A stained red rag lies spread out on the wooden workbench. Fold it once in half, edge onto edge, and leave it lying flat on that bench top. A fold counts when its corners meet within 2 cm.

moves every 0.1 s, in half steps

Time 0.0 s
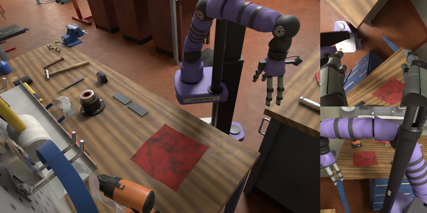C542 R594633411500600500500500400126t518426647i518574647m482574647r482426647e545572478

hold
R483500494500496500500t500506500i500494500m500494500r500506500
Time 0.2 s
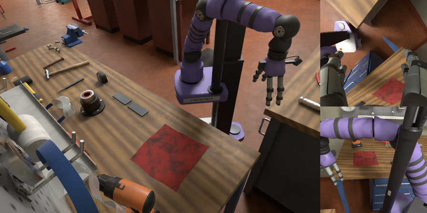C542 R594633411500600500500500400126t518426647i518574647m482574647r482426647e545572478

R457504486500488500500t500512500i500489500m500489500r500511500
R431506477500480500500t500511500i500489500m500489500r500511500
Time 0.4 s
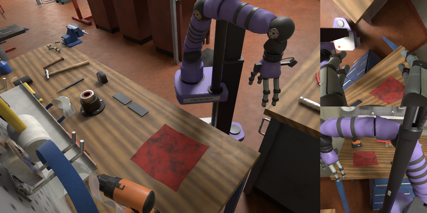C542 R587633409500600500506500400114t518435647i518565647m482565647r482435647e543572479

R415506471500474500500t500509499i500490499m500490499r500510499
R403508468500472500500t500506500i500489500m500489500r500511500
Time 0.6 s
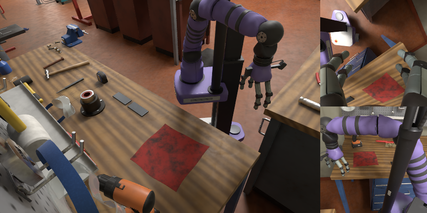C542 R577634406500600500517500401102t518441647i518559647m482559647r482441647e539572479

R396510466500472500500t500505500i500489500m500489500r500511500
R396510466500470500500t500505500i500488500m500488500r500512500
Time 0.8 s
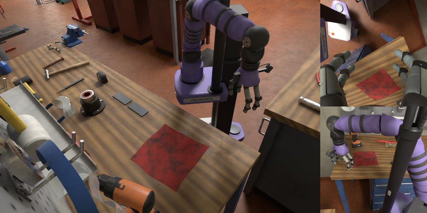C542 R566635402500600500527500404092t518444647i518552647m482552647r482448647e534572478

R398512465500470500500t500507500i500489500m500489500r500511500
R398512465500470500500t500508500i500489500m500489500r500511500
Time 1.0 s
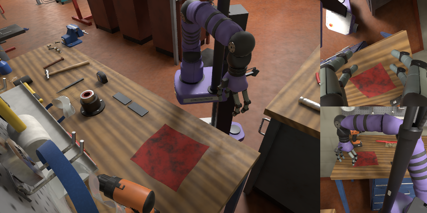C542 R557636399501600500536500407083t518447647i518546647m482546647r482454647e529573477

R399512466499470501500t500508500i500495500m500495500r500505500
R399514466499470501500t500509500i500495500m500495500r500505500
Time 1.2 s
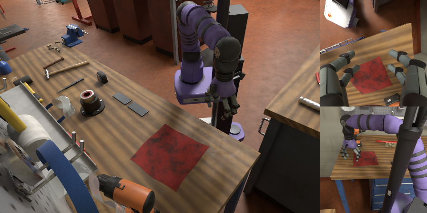C542 R543638394500600500549499413072t518454647i518541647m482541647r482459647e524574475

R399514466500470500500t500509500
R398516465501472501500t500501500i500492499m500492499r500508499
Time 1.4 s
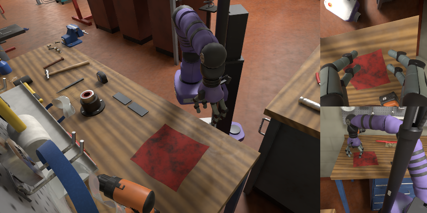C542 R532640390501600500558500419064t518459647i518539647m482539647r482461647e519577473

R399518466500472503500t500513498i500476495m500476495r500524495
R400520468499470501500t500502500i500497500m500497500r500503500
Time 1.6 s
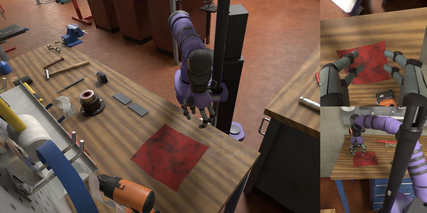C542 R521642387500600500567500426045t518465646i518526645m482526645r482474645e515580470

R399522466500470500500t500501500i500508501m500508501r500492501
R402526466500478500500i500513502m500513502r500487502
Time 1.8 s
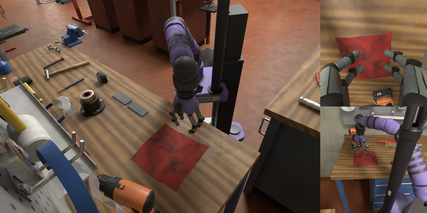C542 R510645383501600500575500433056t518463646i518534646m482534646r482466646e510585467

R409530468499490501500
R420530474499496501500
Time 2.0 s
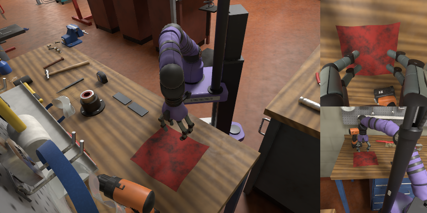C542 R500648379500600500576500435059t518462646i518537647m482537647r482463647e506590463

R433534478
R451536483
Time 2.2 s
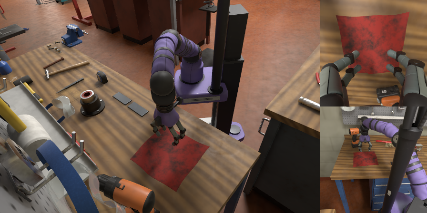C542 R494651378500600500577500436060t518462646i518538647m482538647r482462647e503595460

R471536489
R486526494
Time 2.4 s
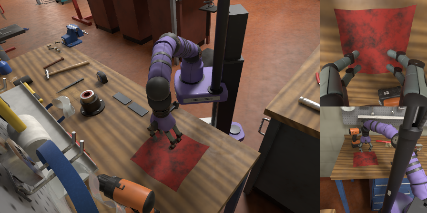C542 R490656376500600500577500436060t518462646i518538647m482538647r482462647e502598459

hold
R500502500
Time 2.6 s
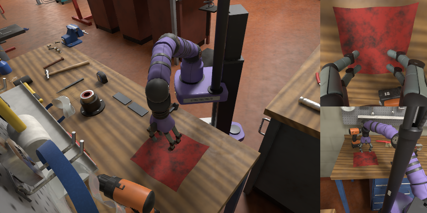C542 R490656376500600500577500436060t518462646i518538647m482538647r482462647e501598458

hold
hold
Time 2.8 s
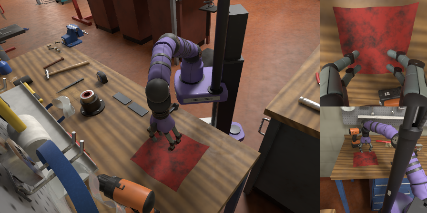C542 R490656376500600500577500436060t518462646i518538647m482538647r482462647e501598458

R503512500
R507532499
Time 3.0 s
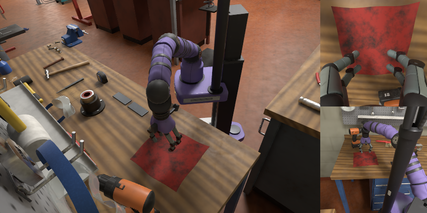C542 R490657376500600500577500436060t518462646i518538647m482538647r482462647e501598459

R509550497
R509562497
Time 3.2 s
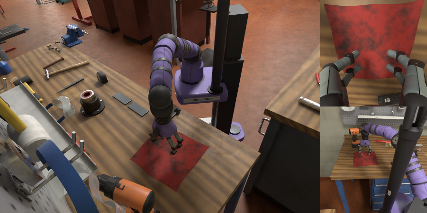C542 R491665376500600500577500436060t518462646i518538647m482538647r482462647e501599458

R506562497
R503554497
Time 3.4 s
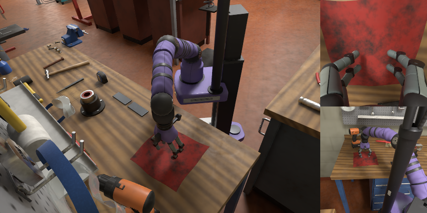C542 R492672375500600500577500436060t518462646i518538647m482538647r482462647e500600458

R501540499
R501530501
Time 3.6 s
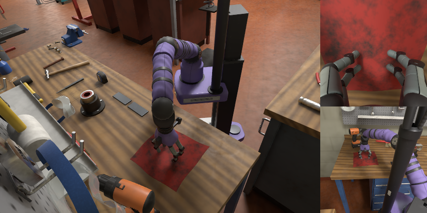C542 R492675375500600500577500436060t518462646i518538646m482538646r482462646e499601457

R501518501
hold
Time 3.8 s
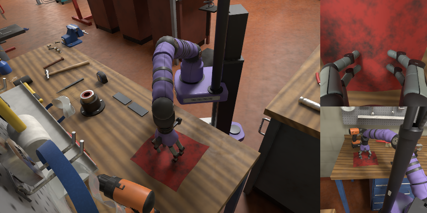C542 R492676375500600499577500436060t518462646i518538646m482538646r482462646e499601458

hold
Rt500503500i500497500m500497500r500503500
Rt500505500i500495500m500495500r500505500
hold
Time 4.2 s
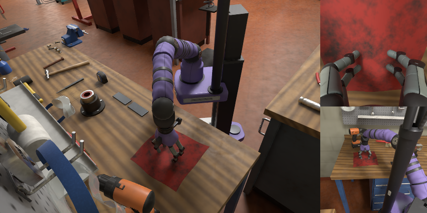C542 R492676375500600499577500436057t518464646i518537646m482536646r482463646e499601458

Rt500505500m500495500r500505500
Rt500505500i500496500m500495500
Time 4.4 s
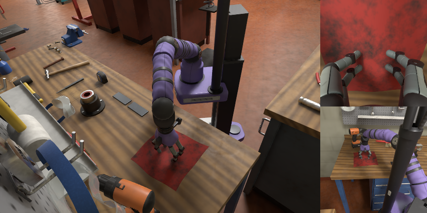C542 R492676375500600499577500436054t518465646i518535646m482535646r482465646e499601458

Ri500496501r500504501
Rt500504501i500496501m500496501r500504501
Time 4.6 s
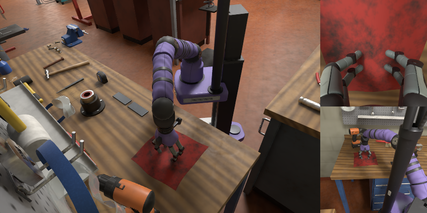C542 R492676375500600499577500436049t518468646i518533646m482532646r482467646e499601457

Rt500504501i500496501m500496501r500504501
Rt500505500i500496500m500495500r500505500
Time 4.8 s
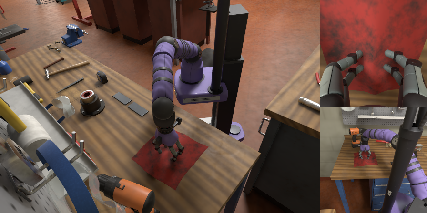C542 R492675375500600499577500436045t518470647i518531646m482530647r482469647e499601457

Rt500506500i500495500m500495500r500505500
Rt500506500i500495500m500495500r500505500
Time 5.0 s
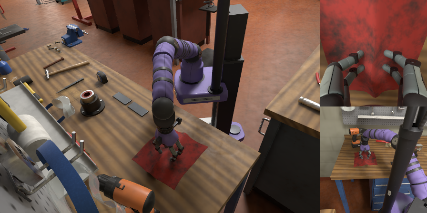C542 R492675375500600499577500436040t518473647i518529646m482528647r482472646e499601457

Rt500505500m500495500r500505500
Rt500505500i500496500m500495500r500505500
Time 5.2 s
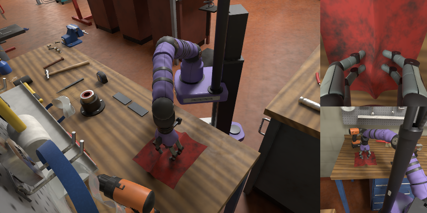C542 R492675375500600499577500436034t518477647i518527646m482525646r482474646e499601457

Rt500505500i500496500m500495500r500505500
Rt500505500i500496500m500496500r500504500
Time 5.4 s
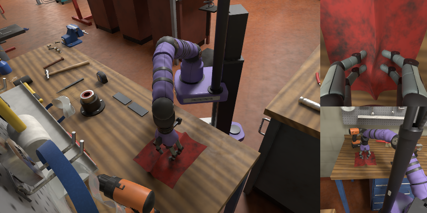C542 R492676375500600499577500436029t518480646i518525646m482522646r482477646e499601457

Rt500504500i500496500m500496500r500504500
Rt500504500i500496500m500496500r500504500
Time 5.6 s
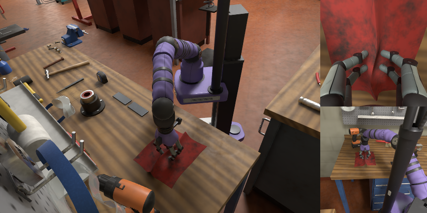C542 R492676375500600499577500436025t518482646i518523646m482521646r482479646e499601457

Rt500504501i500496501m500496501r500504501
Rm500496501r500504501
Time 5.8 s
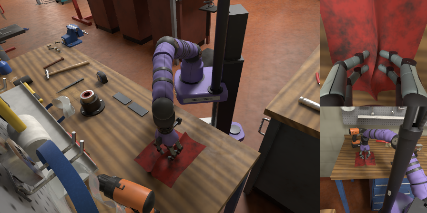C542 R492676375500600499577500436019t518486646i518520646m482518646r482482646e499601457

Rt500503501i500497501m500496501r500504501
Rt500504500i500496500m500495500r500505500
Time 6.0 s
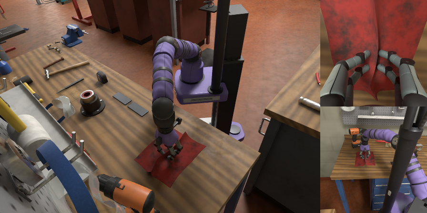C542 R492675375500600499577500436015t518488646i518519646m482515647r482484647e499601457

Rt500505500i500495500m500495500r500505500
Rt500504500i500496500m500495500r500505500
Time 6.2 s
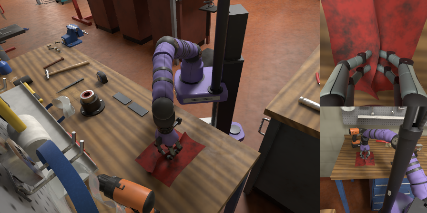C542 R492676375500600499577500436009t518491646i518516646m482512646r482488646e499601458

Rt500504500i500496500m500495500r500504500
Rt500503501i500496501r500504501
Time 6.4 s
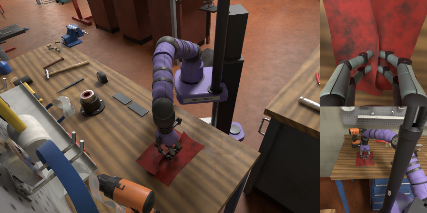C542 R492676375500600499577500436004t518494646i518513646m482509646r482490646e499601458

Rt500503501m500496501r500504501
Rt500504500i500496500m500495500r500505500
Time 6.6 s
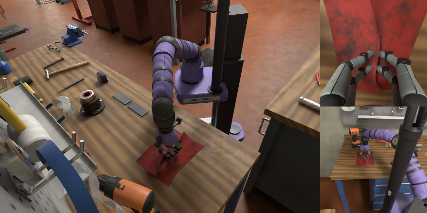C542 R492675375500600499576500436002t518495647i518513647m482509647r482491647e499601458

Rt500501500i500500499m500494500r500504500
Rt500508496i500488495m500487494r500513494
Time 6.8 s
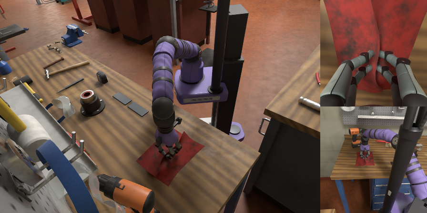C542 R492675375500600499576500436002t518495647i518513647m482508648r482491648e499601458

Rt500521488i500470484m500470482r500530482
Rt500531479i500456470m500458467r500543467
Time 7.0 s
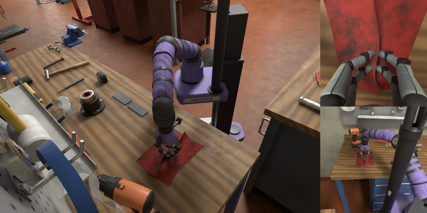C542 R492675375499600499576500436000t518496646i518512646m482508647r482492647e499601458

Rt500532476i500455466m500455463r500545463
Rt500532477i500455467m500455464r500545465
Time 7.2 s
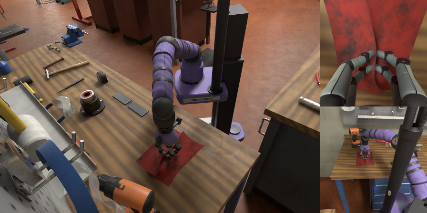C542 R492675375500600499576500436000t518497646i518512646m482507647r482492646e499601458

hold
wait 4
R500490500493498490500
